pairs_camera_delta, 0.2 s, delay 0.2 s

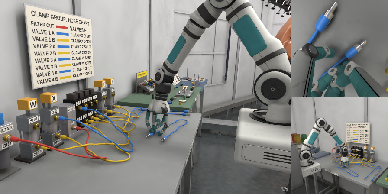R 46 158 1028, -16 98 12, -72 -20 66, 21, tips 0 -27 146, -20 6 93, 9 11 147, -8 11 147, 12 4 124. Base. Camera 393, 1 -98 -22

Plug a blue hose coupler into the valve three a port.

position x=-10 y=-1 z=-2 rotation rx=-1.3 ry=-3.4 rz=-0.4 grip=-1 thumb thumb_x=+0 thumb_y=+1 thumb_z=-1 index index_x=+0 index_y=+0 index_z=+0 middle middle_x=+0 middle_y=+0 middle_z=+0 ring ring_x=+0 ring_y=+0 ring_z=+0 little little_x=+0 little_y=+0 little_z=+0 | base forward=+0 left=+0 turn_left=+0.0
